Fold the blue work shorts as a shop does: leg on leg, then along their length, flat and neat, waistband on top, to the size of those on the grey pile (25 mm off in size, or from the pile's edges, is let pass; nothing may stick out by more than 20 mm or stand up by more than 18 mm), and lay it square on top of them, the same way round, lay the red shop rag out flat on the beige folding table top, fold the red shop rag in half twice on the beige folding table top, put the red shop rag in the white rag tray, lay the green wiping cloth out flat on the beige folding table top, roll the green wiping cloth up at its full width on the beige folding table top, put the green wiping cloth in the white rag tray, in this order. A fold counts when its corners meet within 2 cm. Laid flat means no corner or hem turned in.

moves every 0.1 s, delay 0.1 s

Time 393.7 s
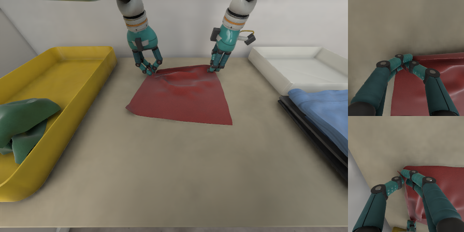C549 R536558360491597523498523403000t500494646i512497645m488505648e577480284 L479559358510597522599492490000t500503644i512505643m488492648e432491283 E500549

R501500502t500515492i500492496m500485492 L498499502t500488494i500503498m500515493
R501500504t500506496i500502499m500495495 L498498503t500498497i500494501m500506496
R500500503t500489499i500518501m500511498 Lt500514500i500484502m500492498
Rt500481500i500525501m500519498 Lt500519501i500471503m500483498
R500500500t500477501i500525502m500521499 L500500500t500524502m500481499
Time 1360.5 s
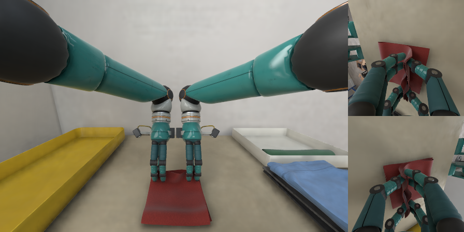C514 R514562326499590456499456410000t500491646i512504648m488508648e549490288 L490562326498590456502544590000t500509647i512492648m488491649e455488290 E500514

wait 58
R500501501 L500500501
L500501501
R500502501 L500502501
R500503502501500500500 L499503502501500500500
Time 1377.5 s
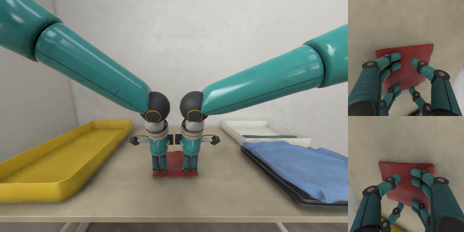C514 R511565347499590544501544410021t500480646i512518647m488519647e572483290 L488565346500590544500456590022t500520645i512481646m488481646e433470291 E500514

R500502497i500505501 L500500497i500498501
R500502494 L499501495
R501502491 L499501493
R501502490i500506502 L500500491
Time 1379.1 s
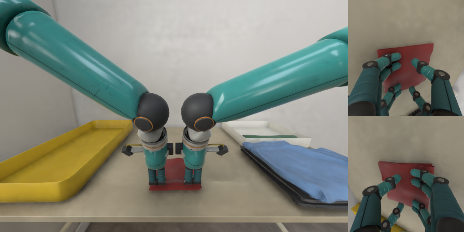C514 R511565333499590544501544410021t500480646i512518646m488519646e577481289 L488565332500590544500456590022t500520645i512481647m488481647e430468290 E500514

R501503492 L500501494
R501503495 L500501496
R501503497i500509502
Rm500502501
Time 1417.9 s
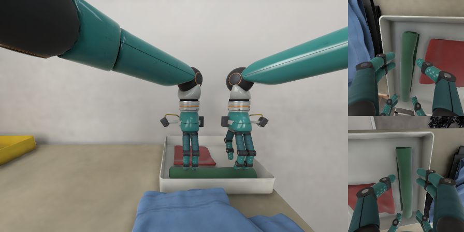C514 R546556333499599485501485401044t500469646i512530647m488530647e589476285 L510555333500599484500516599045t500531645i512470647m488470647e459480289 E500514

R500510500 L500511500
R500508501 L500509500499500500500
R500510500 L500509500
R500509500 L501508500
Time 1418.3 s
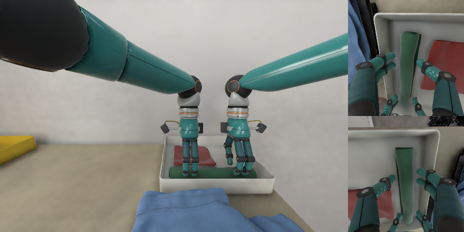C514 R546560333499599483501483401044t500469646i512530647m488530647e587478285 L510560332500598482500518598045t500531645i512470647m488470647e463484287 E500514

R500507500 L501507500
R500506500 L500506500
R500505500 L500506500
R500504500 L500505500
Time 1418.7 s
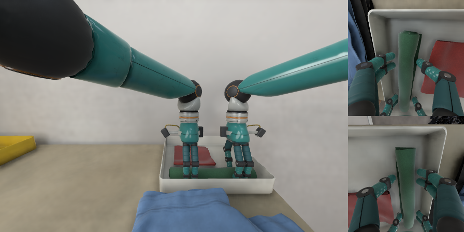C514 R546563333499599483501483401044t500469646i512530647m488530647e587480286 L510563332500598482500518598045t500531645i512470647m488470647e464486286 E500514

R500503500 L500503500
R500502500
hold
hold
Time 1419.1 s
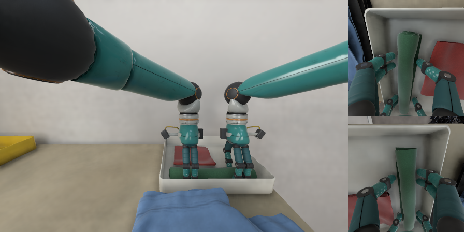C514 R546564333499599483501483401044t500469646i512530647m488530647e586481286 L510564332500598482500518598045t500531645i512470647m488470647e465487286 E500514

R499501499501500500500t500504500i500496500m500496500 L501501500502500500500t500496500i500504500m500504500
R499501499502500500500t500504499i500497499m500497499 L501502500503500500500t500497500i500503500m500502500
R501501499504500500500t500503500i500497500m500497500 L500502500504500500500i500503500m500503500
R501502499505500500500t500504499i500497499m500497499 L499502499505500500500t500497500i500503500m500502500e487492506
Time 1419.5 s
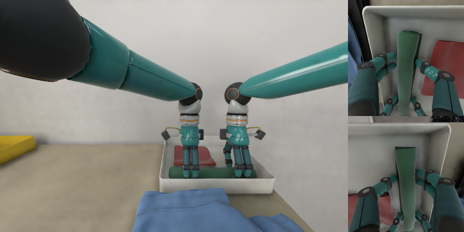C514 R545565333499599486501486401039t500472645i512528646m488527646e587481285 L510565332500599485500515599040t500529645i512472647m488472646e463487286 E500514

R500502499504500500500t500507498i500495499m500495499 L500502498504500500500t500493499i500506499m500506499
R499501499503500500500t500499500i500499500m500499500 L499501499503500500500t500498500i500502500m500502500
R500501500t500498501m500501501 Lt500501500i500499500m500499500
Rt500496501i500502501 L500500500m500498501
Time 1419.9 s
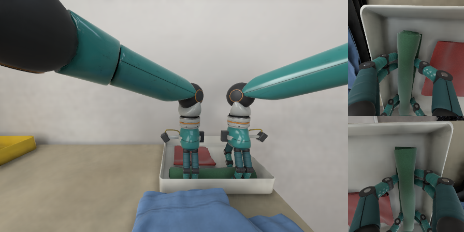C514 R545566333500600491501491400032t500475645i512525646m488525646e590480284 L510566332500600491501509600032t500524645i512476646m488475646e458484288 E500514

R500500500
hold
R500500500501500500500t500504500i500496500m500495500 Lt500496500i500504500m500504500
R500500500502500500500t500505500i500495500 L500500500501500500500i500505500m500506499
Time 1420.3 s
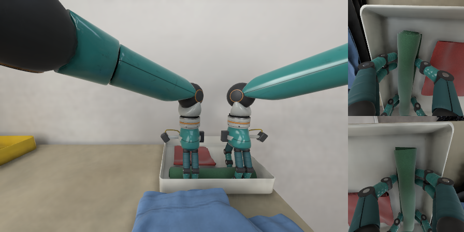C514 R545566333499600491501491400037t500472645i512526647m488526647e590480284 L510566332500600491501509600036t500527645i512474646m488473647e458484288 E500514

R500501499502500500500i500495500m500494500 L500501500503500500500t500496500
R500501499504500500500t500505500i500495500m500495500 L499501500504500500500t500496500i500505500m500505500
R500501499505500500500t500503499i500498499m500497499 L499501499505500500500t500498500i500501500m500501500
R500500499504500500500t500507498i500495498m500495498 L500500499505500500500t500494499i500504499m500504499
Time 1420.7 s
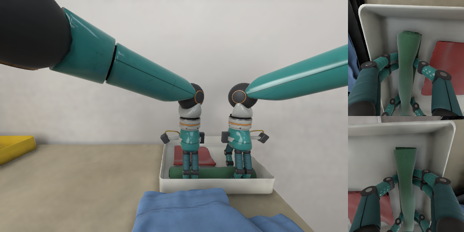C514 R545566333499600497501497400025t500478645i512521647m488520647e592480283 L510566332500600496501504600026t500522645i512479646m488479646e456483289 E500514

R500500499503500500500t500510497i500492498m500492498 L500500498503500500500t500490497i500507498m500508498
Rt500510497m500492498 Lt500490497i500508498m500508498
Ri500494499 Lt500492497i500507498m500507498
Rt500504499 Lt500496499i500505499m500504499
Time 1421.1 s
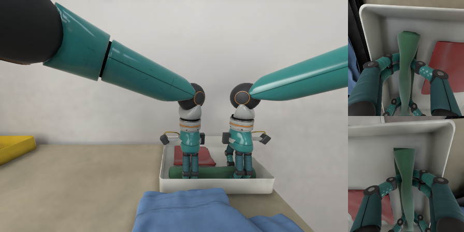C514 R545566332500600500501500400012t500485643i512515645m488515645e594479283 L510566332500600500501500600012t500514643i512485645m488485645e453482290 E500514

Rt500502500i500498500m500497500 Lt500499500i500502500m500502500
Rt500501500i500499500m500499500 Lt500500501i500501500m500501500
Rt500500501 Lt500501501
Ri500500501 Lt500501501i500500501m500500501
Rt500499500m500499500
Lt500501500
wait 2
Rt500500501m500500501 L500499501
R500498500 L500498501
R500495500 L500496501
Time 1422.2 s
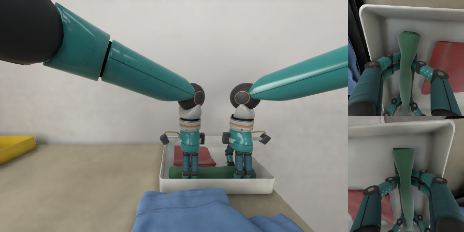C514 R545566332500600500501500400016t500482645i512516647m488515647e593479283 L510566332500600500501500600016t500517645i512484647m488484647e454482290 E500514

R501493501t500501500m500499500 L500494501
R500493501 L500492500t500500501
R500493501 L500491500
R500491501 L500490501
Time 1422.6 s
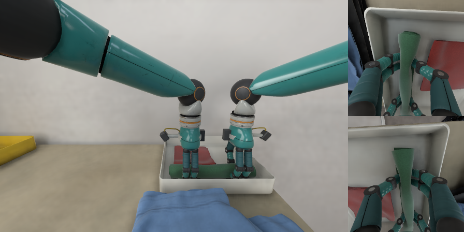C514 R545563333500600500501500400016t500482646i512516647m488515647e594478282 L510563332500600500501500600016t500517645i512484647m488484647e453480290 E500514

R500489501 L500489501t500499500
R499488501 L500487501
R499487501e501490501 L500486501
R500485501 L500486501e499488502
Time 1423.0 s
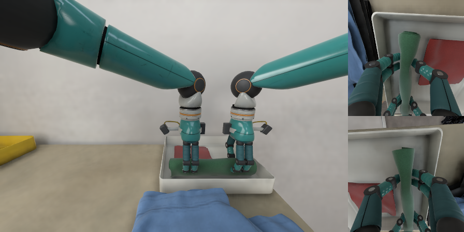C514 R545558333499600500501500400016t500482646i512516647m488515647e594475282 L510558332500600500501500600016t500517646i512484647m488484647e452477290 E500514

R501484502 L500485501
R501483502 L500483501
R500484500 L499484500
R498483500 L498484500
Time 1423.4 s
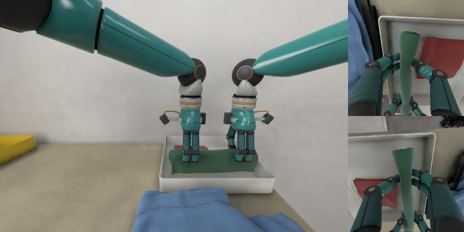C514 R546551334499600500501500400016t500482646i512516647m488515647e595471282 L510550333500600500501500600016t500517646i512484647m488484647e451472291 E500514

R497483500 L496484500
R494484499 L494484500
R491483499 L492484500
R489483498 L490484499
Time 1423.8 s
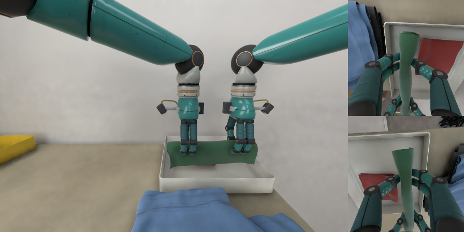C514 R543543334499600500501500400016t500482646i512516647m488515647e595467282 L508543333500600500501500600016t500517646i512484647m488485647e448468291 E500514

R488484499 L489484499
R489487500 L490486500
R492490500e494492502 L492490500
R496494500 L496494500
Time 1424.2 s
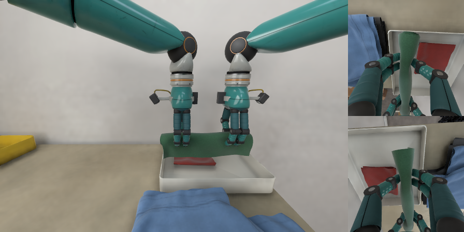C514 R539537333500600500501500400016t500482646i512516647m488515647e593464283 L503537332500600500500500600016t500517646i512484647m488485647e443464291 E500514

R499498500
L500500500
hold
hold
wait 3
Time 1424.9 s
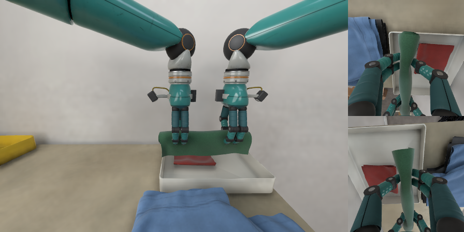C514 R538536333500600500501500400016t500482646i512516647m488515647e592463283 L503536332500600500501500600016t500517646i512484647m488485647e442463291 E500514

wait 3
B500501500
B499504500
B498508500
B497511500
B496515500
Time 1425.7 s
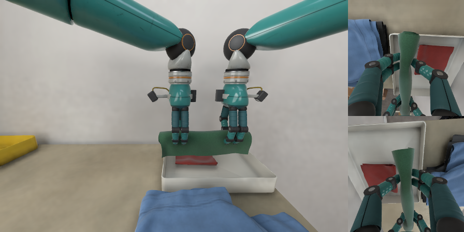C514 R537536333499600500501500400016t500482646i512516647m488515647e592463283 L502536332500600500501500600016t500517646i512484647m488485647e441463291 E500514

B496518500
B495521500
R499500500 B494523500
B494526500
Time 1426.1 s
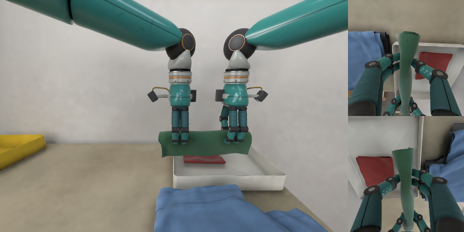C514 R536534336499600500502500400016t500482646i512516647m488515647e591461287 L500534335500600500500500600016t500517646i512484647m488485647e441461293 E500514

B493529500
B492531500
B492533501
B492535501
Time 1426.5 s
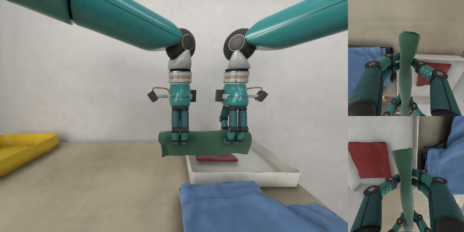C515 R537537333499600500501500400016t500482646i512516647m488515647e593464283 L502537332500600500501500600016t500517646i512484647m488485647e443464292 E500514

B492536500
B491537500
B491537500
B491538500
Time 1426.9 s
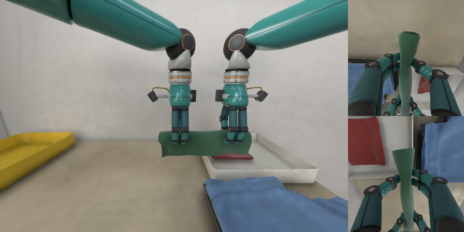C515 R537538331499600500500500400016t500482646i512516647m488515647e592464281 L501538330500600500501500600016t500517646i512484647m488485647e442464290 E500514

B491538500
B491538500
B491537500
B491536500
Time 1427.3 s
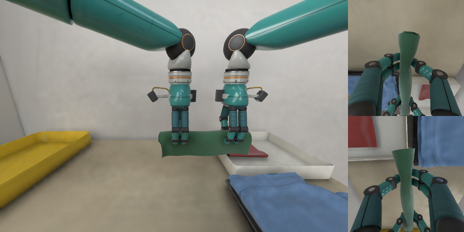C515 R537536332500600500501500400016t500482646i512516647m488515647e593463283 L502536331500600500501500600016t500517646i512484647m488485647e443463291 E500514

B491535500
B492533500
B493531500
B493529501
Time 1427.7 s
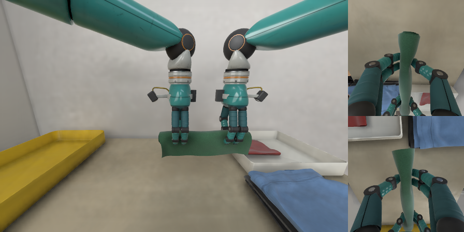C513 R532533333500600500499500400016t500482646i512516647m488515647e587460283 L496533333500600500503500600016t500517646i512484647m488485647e436460294 E500514

B493527501
B494525500
B495522500
B496518500
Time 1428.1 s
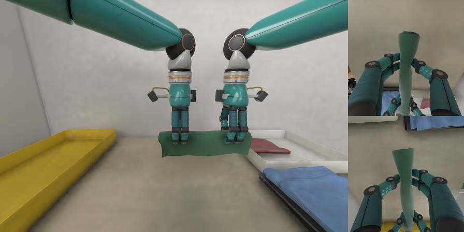C515 R539533333500600500501500400016t500482646i512516647m488515647e594460284 L503533332500600500501500600016t500517646i512484647m488485647e444460292 E500514

B496515500
B497512500
B498508500
B499505500
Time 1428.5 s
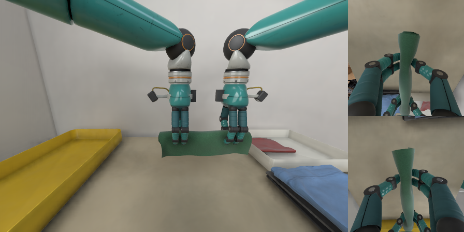C514 R539532328500600500499500400016t500482646i512516647m488515647e593459278 L504533328500600500502500600016t500517646i512484647m488485647e443460288 E500514

hold
hold
hold
hold
